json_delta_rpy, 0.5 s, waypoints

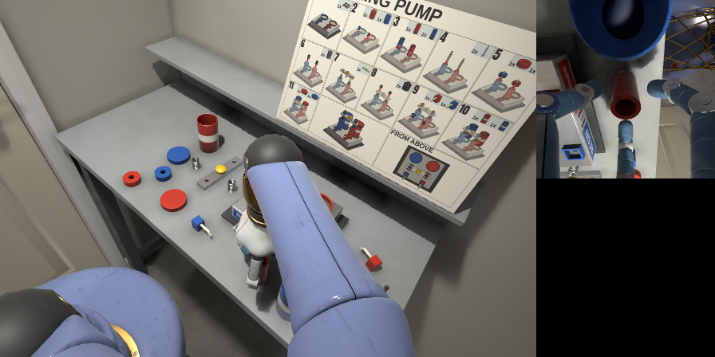R 355 -103 68, 0 -1 -100, -75 66 0, 53, tips 0 -35 147, 30 17 146, -30 17 146. Base. Camera 105 -231 589, 61 32 -73, 54 -84 8

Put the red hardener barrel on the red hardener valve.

{"arm": {"position": {"x": -0.1, "y": -0.3, "z": -11.1}, "rotation": {"roll": 0.0, "pitch": -0.1, "yaw": 0.0}, "thumb": {"thumb_x": 0.0, "thumb_y": -0.2, "thumb_z": -0.1}, "index": {"index_x": -0.5, "index_y": -0.4, "index_z": -0.1}, "middle": {"middle_x": -0.2, "middle_y": 0.0, "middle_z": 0.0}}}
